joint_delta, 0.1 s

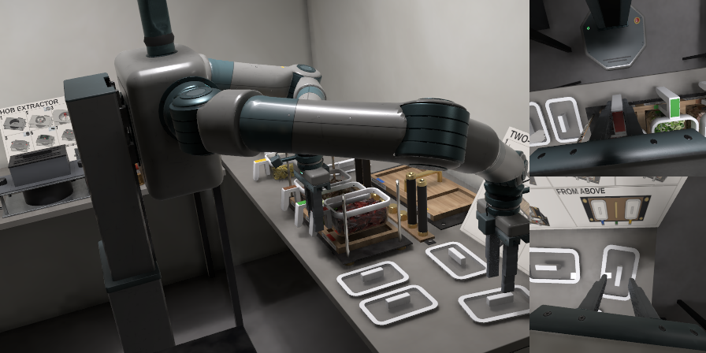R joints 94 52 -123 89 -87 60 -135, 616 -419 70, 0 0 -100, -16 -99 0, 50. L joints 75 12 -102 126 69 -87 -64, 365 -19 90, 0 0 -100, -1 100 0, 22. Torso joints 783. Base. Camera -117 -1295 820, 25 89 -39, 94 -32 -12

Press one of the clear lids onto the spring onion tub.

R488497499491497490497500 L501497496501495497500478 B500500500
